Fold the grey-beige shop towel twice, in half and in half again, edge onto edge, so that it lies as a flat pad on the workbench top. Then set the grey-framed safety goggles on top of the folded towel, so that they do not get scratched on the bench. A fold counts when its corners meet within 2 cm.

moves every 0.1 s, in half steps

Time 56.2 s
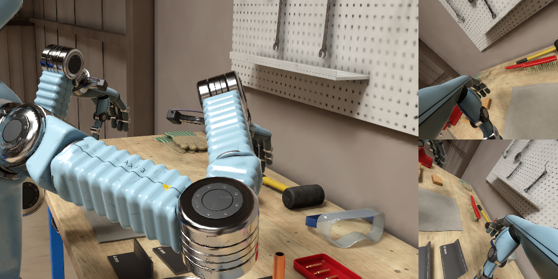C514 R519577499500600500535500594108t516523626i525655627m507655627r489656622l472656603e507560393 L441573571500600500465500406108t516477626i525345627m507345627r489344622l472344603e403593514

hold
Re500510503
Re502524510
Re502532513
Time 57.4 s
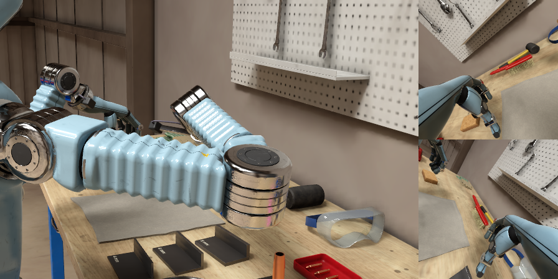C514 R508590527500600499544501590067t516542628i525626627m506626627r489626622l473629606e519556421 L446586581499600500432499426067t516458628i525375627m506374627r489374622l472372606e387598524

R433546558503526500500t500508500i500489500m500488500r500489500l500489500 L515548531500536497500t500492500i500511500m500512500r500511500l500511500e434504534
R423542542503532500500t500511500i500495500m500495500r500495500l500495500 L512546528500532497500t500489500i500505500m500505500r500505500l500505500e441500526
R424538524500534500500t500511500i500496500m500496500r500496500l500497500e479568622 L507544524500528497500t500489500i500504500m500504500r500504500l500503500e451498522
R434534511500534500500t500511499i500498500r500498500e469556607 L507540518500522497500t500489499i500502500r500502500e458496518
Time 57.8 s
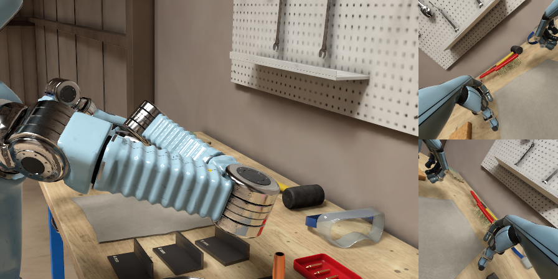C514 R493599535500600500565500576047t516554628i525617627m506617627r489618622l473621606e518571448 L449596587499600500417499444047t516446628i525383627m506383627r489382622l472380606e375597530

R445532502500534500500t500501500e463552593 L507538515501518499500t500499500e465496513
R455526498500530500500t500505500i500495500m500497500e469530578 L506534511501514499500t500495500i500505500m500503500e477500506
R459522499499524501500t500503500i500498500m500499500e494454575 L503530508500510497500t500497500i500502500m500501500
R467522496499524501500t500509499i500496499m500498499e510388579 L503528506499508499500t500491499i500504499m500502499
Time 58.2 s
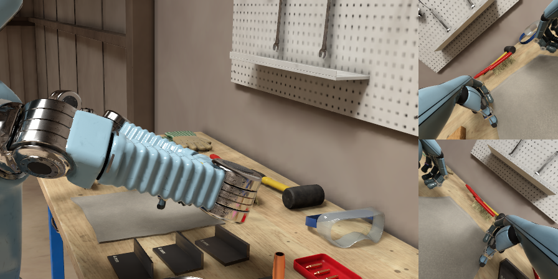C514 R483605536500600501580499560038t516560628i525613627m506615627r489617622l473620606e513574466 L450603589500600500412500452038t516440628i525387627m506385627r489383622l472380606e370597532

R477522489497528500500t500503499i500503500m500502500e501370582 L503528506500508500500t500497499i500497500m500499500
R481518488499528501500m500502500e486394575 L503526506501506499500m500498500
R483514489499524501500e478424563 L501524504500504500500
R489508492496514501500t500499500e482456538 L500514503500502500500t500501500
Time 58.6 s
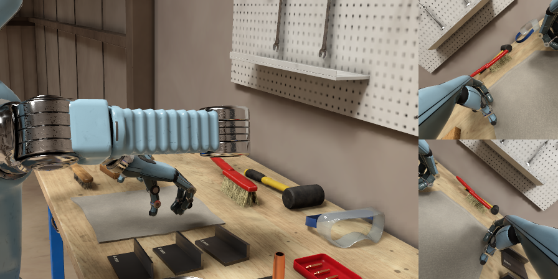C514 R479609534501600501590499545037t516563627i525616627m506616627r489617622l473620606e510551483 L451609590500600500410499456037t516437627i525384627m506384627r489383622l472380606e369598531

R496502496496506501500e490482516
hold
hold
R501516501e501492501 L503516500
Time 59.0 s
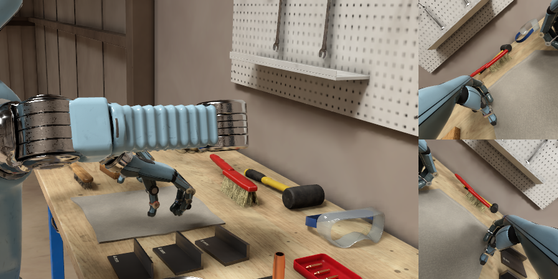C514 R478609533500600500590500543038t516562627i525616627m506616627r489617622l473620606e509549485 L451609590500600500410500456037t516438627i525384627m506384627r489383622l472380606e369598531

R504530501e499490504 L503530500
R503534500e494492509 L501534501
R500530500e494492509 L500530500e487506496
R500522500501498501500e497498506 L500524500e486504500
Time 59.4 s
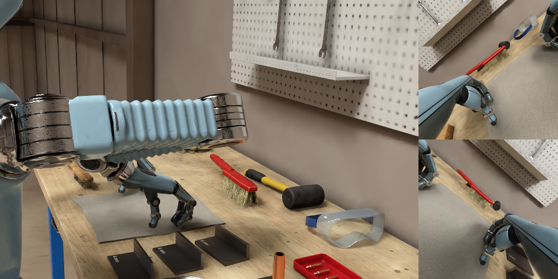C514 R479617534500600500590500543038t516562627i525616627m506616627r489617622l473620606e508547487 L452617591500600500410500456037t516438627i525384627m506384627r489383622l472380606e368600530

R500516500 L499518499
R500508500500500500500 L500510497500502500500
hold
R500502500
L500502500t500501500
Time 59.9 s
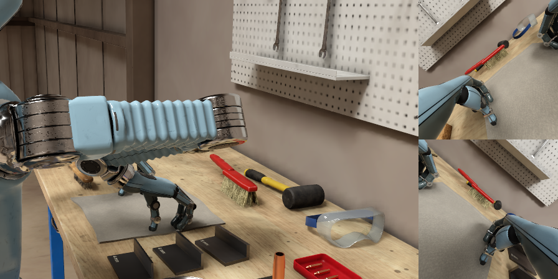C514 R479618534500600500590500544038t516562627i525616627m506616627r489617622l473620606e508548487 L452618590500600500410500457037t516438627i525384627m506384627r489383622l472380606e367600529

Rt500499500
R500502500m500500501 L500504500m500500501
R500504500 Lt500501500
Rt500499500
L500506500
hold
Lt500501500
Rt500504499i500495500m500495500r500495500l500495500 Lt500496499i500505500m500505500r500505500l500505500
R499504499t500505499 Lt500495499
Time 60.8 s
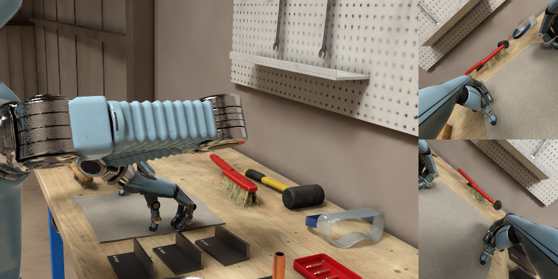C514 R479618534500600500590500544033t516565627i525614627m506614627r489614622l473617606e508548487 L452618591500600500410500457033t516435627i525386627m506386627r489386622l472383606e367600529

Rt500505499i500495500m500495500r500495500l500495500 L499508499t500495499i500505500m500505500r500505500l500505500
R499506499t500504502i500495500m500495500r500495500l500495500 Lt500496502i500505500m500505500r500505500l500505500
Rt500504500i500495500m500495500r500495500l500495500 Lt500496500i500505500m500505500r500505500l500505500
Rt500505499i500495500m500495500r500495500l500495500 L497508500t500494499i500505500m500505500r500505500l500505500
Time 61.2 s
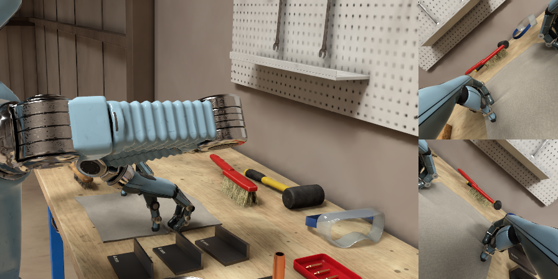C514 R479618534500600500590500544022t516570627i525608627m506608627r489608622l472611606e508548487 L452618590500600500410500457021t516430627i525392627m506392627r489392622l472389606e367601529

Ri500495500m500495500r500495500l500495500 Li500505500m500505500r500505500l500505500
R500504500i500495500m500495500r500495500l500495500 Li500505500m500505500r500505500l500505500
Rt500502500i500495500m500495500r500495500l500495500 Lt500499500i500505500m500505500r500505500l500505500
Ri500495500m500495500r500495500l500495500 L499508499i500505500m500505500r500505500l500505500
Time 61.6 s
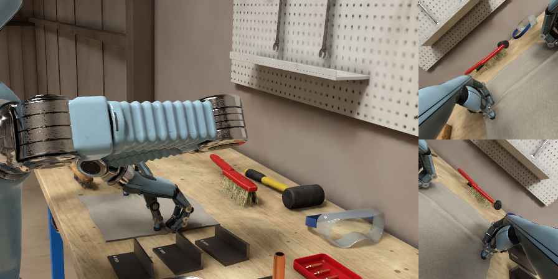C514 R479618534500600500590500544011t516575627i525602627m506602627r489602623l472604606e508548487 L452618591500600500410500457010t516425627i525398627m506398627r489398623l472396606e367601529

R500506500i500495500m500496500r500495500l500495500 Li500505500m500505500r500505500l500505500
Rt500501499i500495500m500495500r500495500l500495500 L500510500t500498500i500505501m500505501r500505500l500505500
Rt500506500i500495501m500496501r500495500l500495500 Lt500495500i500505501m500505501r500505500l500505500
R500504500i500495501m500496501r500495500l500495500 Lt500494499i500505500m500505500r500505500l500506500
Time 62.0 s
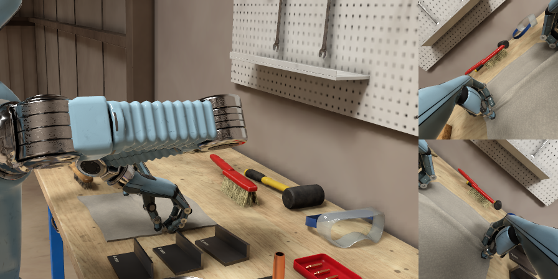C514 R479618534500600500590500544007t516575627i525597627m506598627r489596623l472599606e508548487 L452618591500600501410500457006t516425627i525403627m507403628r489404622l472402606e367601529

Rt500502500i500494500m500495500r500495500l500495500 Lt500504501i500506500m500506500r500505500l501506500
Rt500495500i499493499m500494499r500496500l500496500 Lt500501500i500501499m500501499l501503500
Rt501507498i499497499m500498499 L497510500t501489497i499504499m500502499r500503500
Rt501516495i498494498m500498499 Lt501480493i498507497m499504498l500501500
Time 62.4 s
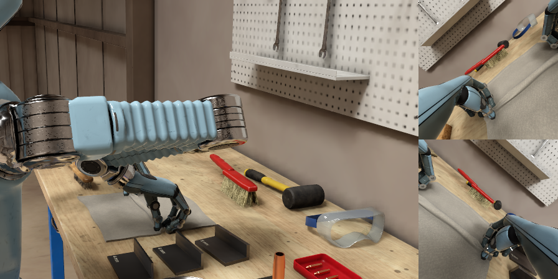C514 R479618534500600500590500544003t516575627i525594628m507595627r489591622l472593606e508548487 L452618591500600500410500457003t516424627i525405627m507404627r489410622l473407606e367600530

R499506499t502523492i498491496m499496498 L497508500t502477491i497511497m499507498
Rt502522491i497489496
R501506499 Li498511497
hold
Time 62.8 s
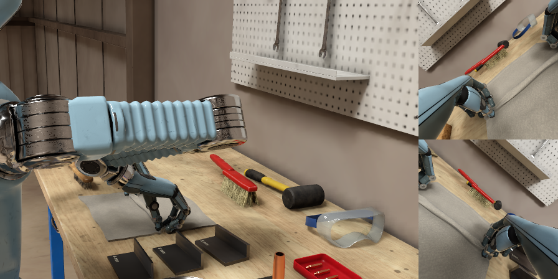C514 R479618534500600500590500544001t516578627i524595627m506596627r489591622l472593606e508548487 L452618590500600500410500457001t516422627i525405627m506404627r489410622l473408606e367601529

hold
hold
R503480503499498501500 L499480501500498500500
R507450510497496500500e507452493 L499452504500494500500
R509430517499492499500e506424491 L497430506500492500500
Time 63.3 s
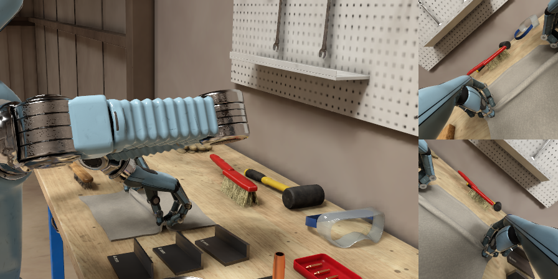C514 R480613535499600500589501545001t516578627i524595627m506596627r489590622l472593606e509544486 L452614591500600500411500455000t516422627i526405627m506404627r489410622l473408606e367599531

R509424522500490500500e504430484 L494422509500490500500
R513424532500486500500e511440474 L495424511500486500500
R519426538500484500500 L497426511500484500500
R522432546500480500500 L495432514499480501500
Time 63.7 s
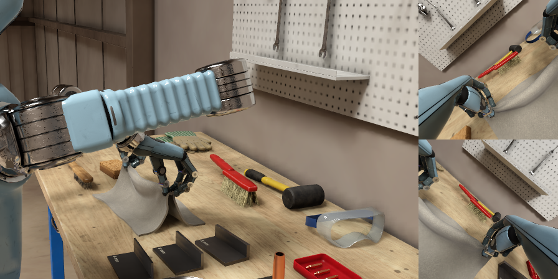C514 R483597541500600499584501554001t516578627i524595627m506596627r489590622l472593606e511530481 L451598593500600500416500446000t516421627i526405627m506404627r489410622l473408606e370594536

R525434555500476500500 L492432517500476500500
R529448562500472500500 L490448519500472500500
R532460570503470500500 L493460521500470500500
R534470572503470500500 L493470521500470500500
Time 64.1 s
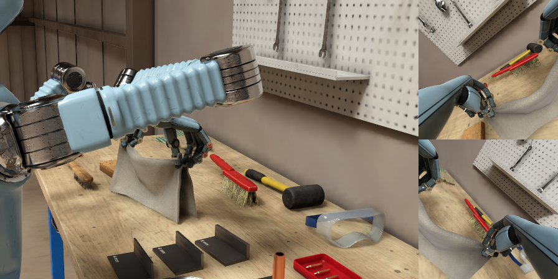C514 R489585555500600499572501570001t516578627i524595627m506596627r489590622l472593606e513525474 L449585597501600500428500430000t515421626i526405627m506404627r489410622l473408606e374587539

R532476570501470499500 L490478521500470500500
R532482570501470499500 L490482521501470501500t503481492
R534486569503470500500 L490486521501472501500
R532490567503472500500 L490488521500472500500
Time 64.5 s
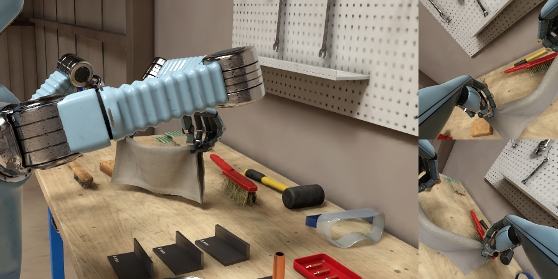C514 R496581571500600499554501584001t517578627i524595627m506596627r489590622l472593606e513525473 L447581602500600500446500416000t514421626i526406627m506403627r489410622l473408606e377584541

R529492565503472500500e497506511 L492490520500472500500
R525496560501474501500e493504516 L493492518500474500500e507476504
R523498551503478500500 L493494516500478500500e499476510
R515502528501488499500 L493500510501488501500e496488507
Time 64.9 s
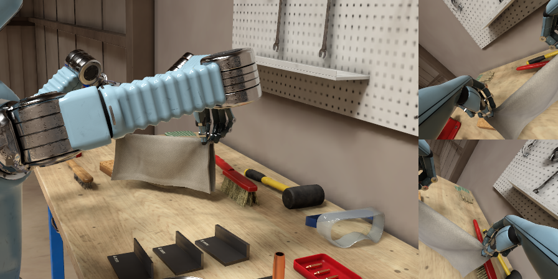C514 R502579582500600499539501592001t517578627i524596627m506596627r489590622l472593606e512526476 L446579606501600500462500408000t514421626i526406627m506403627r489410622l473408606e379579542

R506502508501496499500 L497498503501496501500e499494504
hold
hold
hold
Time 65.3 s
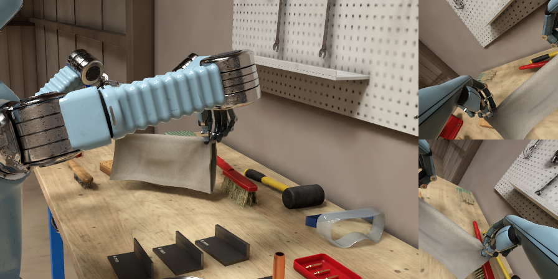C514 R503579585500600500535500594001t517578627i524596627m506596627r489590622l472593606e512527477 L445579607500600500465500406000t514421626i526406627m506403627r489410622l473408606e379579542

hold
hold
R499502499
hold
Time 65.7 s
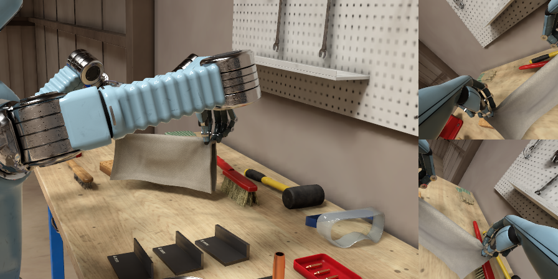C514 R503579585500600500535500594001t517578627i524596627m506596627r489590622l472593606e512527477 L445579607500600500465500406000t514421626i526406627m506403627r489410622l473408606e379579542

hold
hold
hold
hold
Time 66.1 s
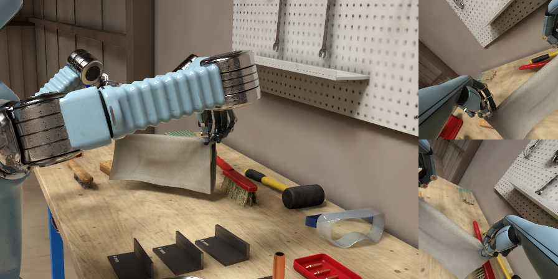C514 R503580585500600500535500594001t517578627i524596627m506596627r489590622l472593606e512527477 L445579607500600500465500406000t514421626i526406627m506403627r489410622l473408606e379579542

hold
hold
R490510479 L491510478
R482522458 L484524456
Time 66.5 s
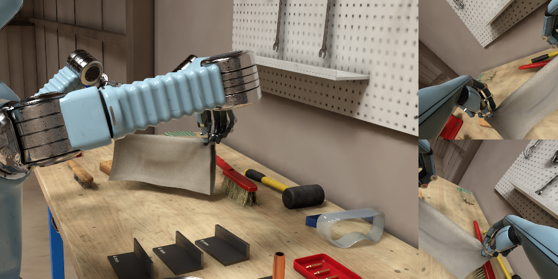C514 R502581583501600500535500594001t517578627i524596627m506596627r489590622l472593606e513527475 L444580605500600500465500406000t514421626i526406627m506403627r489410622l473408606e378580541

R479528444501500501500 L478532442
R476532441 L478534437497500500500
R475538440 L478538437
R476542438 L476542438
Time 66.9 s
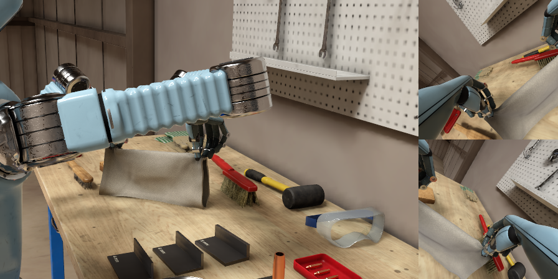C514 R498586573500600501535499594001t517578627i524596627m506596627r489590622l472593606e517529467 L440587594501600500465500406000t514421626i526406627m506403627r489410622l473408606e373591536

R478548440 L476548438
R478554442e509510473 L479554441
R479560447 L481562445
R481562451 L481564448
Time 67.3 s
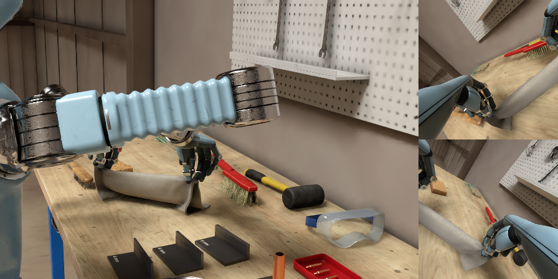C514 R493599558500600501535499594001t517578627i524596627m506596627r489590622l472593606e519532460 L435599580501600500465500406000t514421626i526406627m506403627r489410622l473408606e366603528

R482564449 L481562451
R482558449 L481558451
R481544448 L481546448
R479530447 L481530445
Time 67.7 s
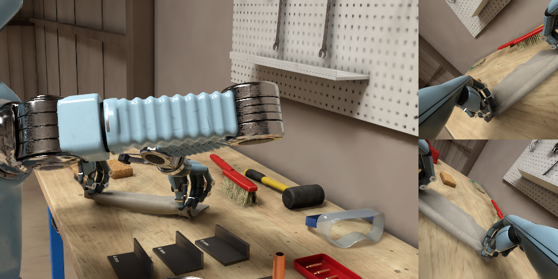C514 R489612547500600501535499594001t517578627i524596627m506596627r489590622l472593606e521538456 L431612569501600500465500406000t514421626i526406627m506403627r489410622l473408606e359612517

R481518451 L482516449
R485508458 L485508458
R491502475497498500500 L490504476e489504495
hold
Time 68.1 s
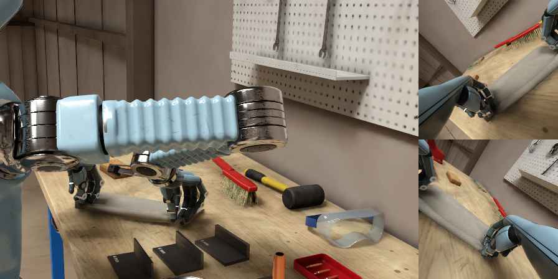C514 R485614539500600501535499594001t517578627i524596627m506596627r489590622l472593606e521539452 L428614560501600500465500406000t514421626i526406627m506403627r489410622l473408606e355615513

R499500501499500501500
hold
hold
hold
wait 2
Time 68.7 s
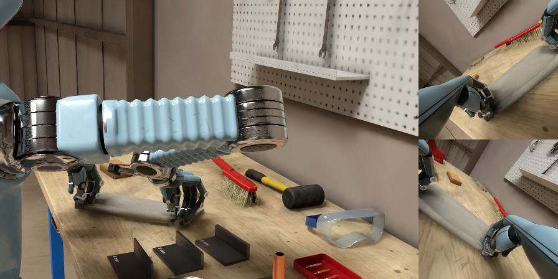C514 R485614538500600500535500594001t517578627i524596627m506596627r489590622l472593606e521539452 L427614560500600499465499406000t514421626i526406627m506403627r489410622l473408606e355614513

R500498500
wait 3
Rt500516494i499491498m500498499r500503501l500503501 Lt504485494i498506498m500504498r500496501l499496501
Rt499498500i501507501m501511501r500513502l498515504 Lt502502500i500491501m501490500r500487502l498485502
Rt499479502i501521502m501527501r500529501l497528502 Lt502520503i500475502m501477501r500471501l499472502
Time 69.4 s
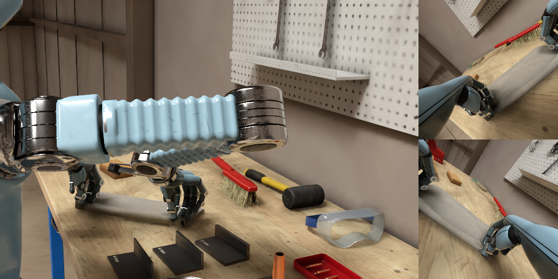C514 R485614538500600500535500594008t517577627i525600628m506603627r489599624l471603609e521539452 L427614560500600499465499406006t515421626i525400628m507397627r489401624l471397609e355614513

Rt499471501i500529500r500533499l500526500 Lt502527502i501470501m500473500r500468499l500470499
Ri500525499m500516500l501517498 Li499477499m500480499l501484498
Ri500513498m500509499r500511498l503512497 Lt500510500r500489498l502488497
Ri500504499 Lt500505500
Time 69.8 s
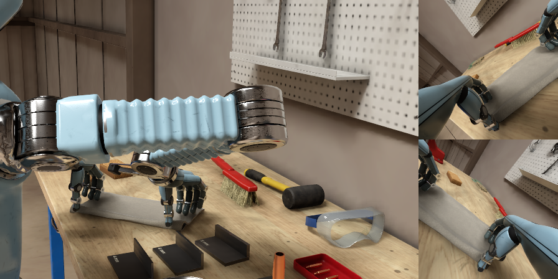C514 R485614538500600500535500594061t516549629i525628627m507626627r489628622l472629607e521539452 L427614560500600499465499406060t516449631i525372628m507372627r489372622l472371607e355614513

Lt500502499
Lt500501498r500499500l500499500
hold
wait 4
R500494500501498499500 L500494500501502501500
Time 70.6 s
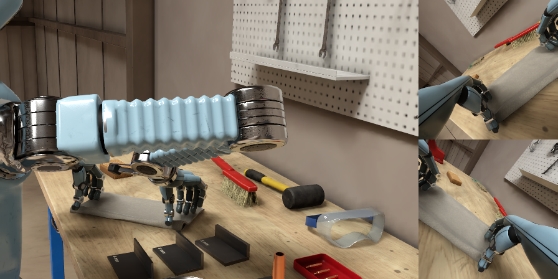C514 R485614538500600500535500594062t516550628i525628627m507628627r489629622l473631606e521539452 L427614560500600499465499406062t516451628i525372627m507372627r489371622l473368606e355614513

R497486500501496499500 L503484500501506501500
R493478502500490500500 L507474501500510500500
R489470503500482500500 L510468507501516499500
R485470504500474500500 L516470510501526499500
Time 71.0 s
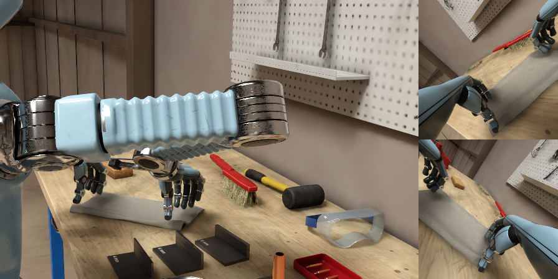C514 R484609539500600500527500596062t516550628i525628627m507628627r489629622l473631606e521536449 L429609561500600500458500409062t516451628i525372627m507372627r489371622l473368606e356612516

R480476506500468500500e497470483 L520478511500534500500
R479484507500462500500 L524484515500538500500
R478492509500458500500 L526490517500542500500
R475498509500454500500 L529496517500546500500
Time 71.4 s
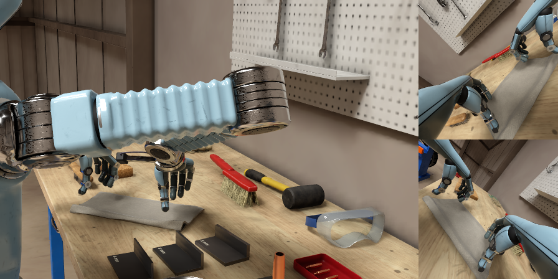C514 R480606540500600500504500600062t516550628i525628627m507628627r489629622l473631606e521531446 L433606563499600500437500422062t516451628i525372627m507372627r489371622l472368606e353608522

R472498509500452500500 L531498516501548499500
R472498509499454501500 L529498517500546497500
R475498509499458501500 L524500515500542497500
R478500509501460501500 L524500515501538499500
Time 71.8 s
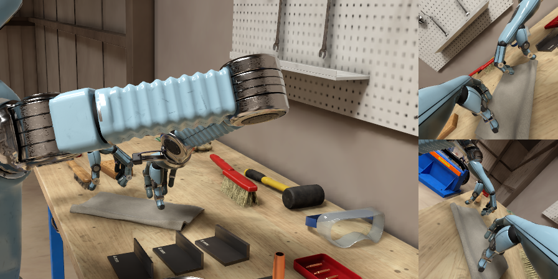C514 R474606542500600499468501595062t516550628i525628627m507628627r489629622l473631606e520526449 L440605567499600500414500449062t516451628i525372627m507372627r489371622l472368606e351603528

R483500506501468501500 L520502511500532500500
R490500507501476499500 L517502508499526499500
R489500506500478497500 L514500508500522497500
R486502503500478500500 L514502508501522499500
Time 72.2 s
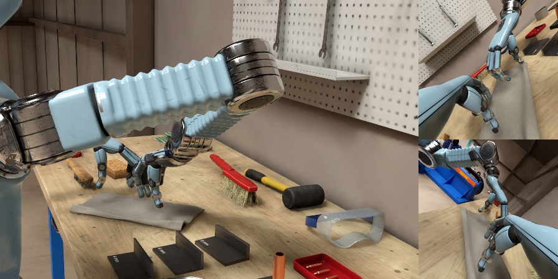C514 R470606544501600500446500584062t516550628i525628627m507628627r489629622l473631606e518524455 L445606569500600500404500473062t516451628i525372627m507372627r489371622l472368606e352599532

R485502504499474501500 L516502510500526500500
R479502507500462500500 L523502514500538500500
R472502509500450500500 L530504518500548500500
R470504510500446500500e494544550 L534504519500552500500
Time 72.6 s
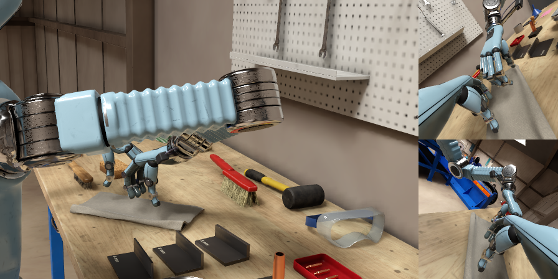C514 R466606546501600500428501569062t516550628i525628627m507628627r489629622l473631606e520534459 L449606572500600500400500496062t516451628i525372627m507372627r489371622l472368606e358592538

R470504510501450501500e488534555 L533504518500550500500
R472504509501456501500 L529502517501542499500
R479502505500466500500 L520500511501532499500
R490502502500484500500 L509502506500516500500
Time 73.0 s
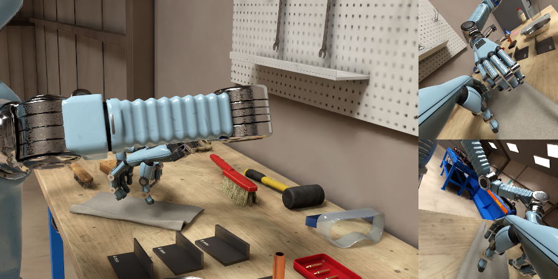C514 R460607548500600500407500536062t516550628i525628627m507628627r489629622l473631606e517541470 L456607576500600500406500534062t516451628i525372627m507372627r489371622l472368606e371580543

R496500501500496500500
L499498499
hold
R496504501 L504504499
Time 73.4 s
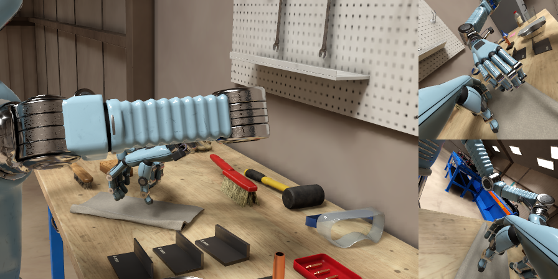C514 R459607548500600500406500534062t516550628i525628627m507628627r489629622l473631606e517541471 L456607576500600500406500535062t516451628i525372627m507372627r489371622l472368606e372579544

R482518502 L517518491
R469530503 L528530485501498501500
R469536506 L527538487
R476536505 L521536490501498499500
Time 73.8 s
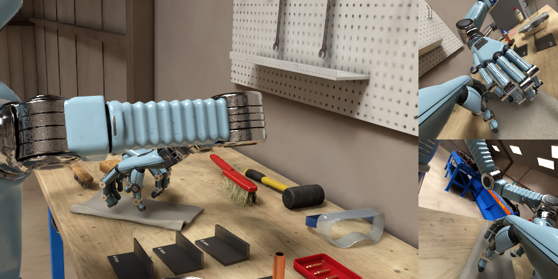C514 R454613549500600500406500534062t516550628i525628627m507628627r489629622l473631606e515544474 L461613574499600500406499535062t516451628i525372627m507372627r489371622l472368606e374582542

R486532503500500497500 L513530493
R493522499 L504524496
R497510500 L501512499
R499504499m500501500
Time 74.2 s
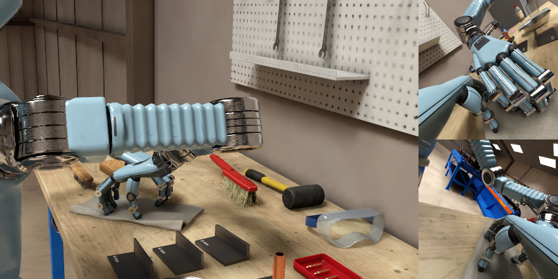C514 R452617550501600500406501535061t516550628i525628627m507627627r489629622l473631606e515547476 L463617573501600501406500534062t516451628i525372627m507372627r489371622l472368606e375584540

hold
Lt501499500
Rt500505500i500495501m500495501r500495500l500495500 Lt501495500i500505500m500505501r500505500l500505500
Ri500495500
R500506500t500505500i500495500m500495500r500495500l500495500 L499506501t500495500i500505500m500505500r500505500l500505500
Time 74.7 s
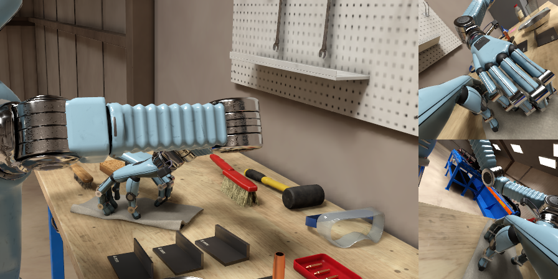C514 R452617550501600500406501535058t516552628i525626627m507626627r489626622l473628606e515547476 L463617573501600501406500534058t516449628i525375627m507375627r489374622l472371606e375584540

Rt500505500i500495500m500495500r500495500l500495500 Lt500495500i500505500m500505500r500505500l500505500
Rt500505500i500495500m500495500r500495500l500495500 Lt500495500i500505500m500505500r500505500l500505500
Ri500495500m500495500r500495500l500495500 Li500505500m500505500r500505500l500505500
Rt500504499i500495500m500495500r500495500l500495500 Lt500495499i500505500m500505500r500505500l500505500
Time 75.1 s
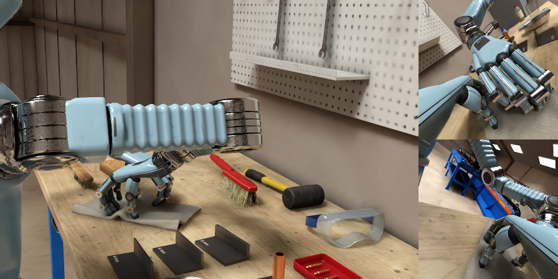C514 R452618550501600500406500535046t516557628i525620627m507619627r489619622l473621606e514547476 L463617573501600501406500534047t516444628i525381627m507381627r489381622l472379606e375584540

R500506497t500504499i500495500m500495500r500495500l500495500 Li500505500m500505500r500505500l500505500
Rt501505499i500495500m500495500r500495500l500495500 Lt500495499i500505500m500505500r500505500l500505500
Rt501505499i500495500m500495500r500495500l500495500 L499506499t500495499i500505500m500505500r500505500l500505500
R501506499t500505499i500495500m500495500r500495500l500495500 Lt500495499i500505500m500505500r500505500l500505500
